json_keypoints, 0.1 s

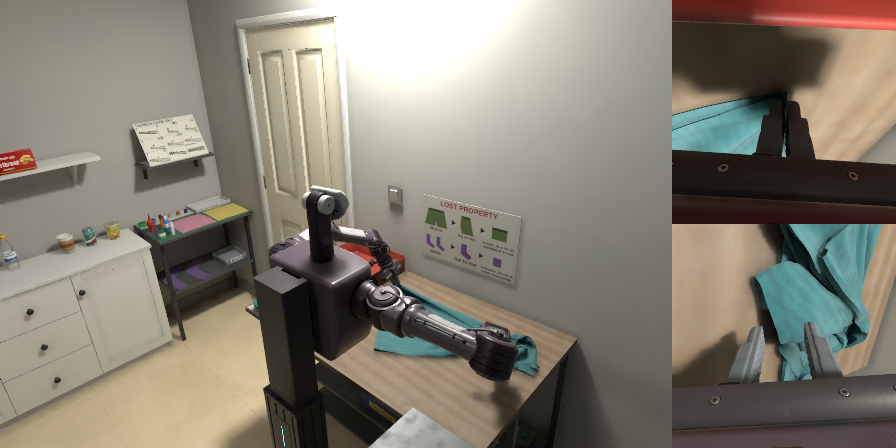R 488 -350 65, 61 17 -77, 74 21 64, 35. L 684 217 30, 21 -38 -90, 98 3 21, 3. Base. Camera -697 -884 1100, 63 68 -39, 71 -70 -7
{"right": {"points": [413.8, -371.2, 157.1, 467.0, -356.0, 47.1, 508.0, -344.5, 82.5]}, "left": {"points": [659.5, 262.2, 138.7, 695.7, 217.4, 32.8, 673.1, 216.8, 27.9]}, "base": [0.0, 0.0, 0.000]}

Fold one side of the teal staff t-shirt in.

{"right": {"points": [416.8, -369.2, 153.0, 470.1, -354.1, 43.0, 511.1, -342.7, 78.4]}, "left": {"points": [659.5, 262.3, 138.9, 696.8, 217.4, 33.2, 672.0, 216.8, 27.8]}, "base": [-0.1, 0.0, 0.000]}
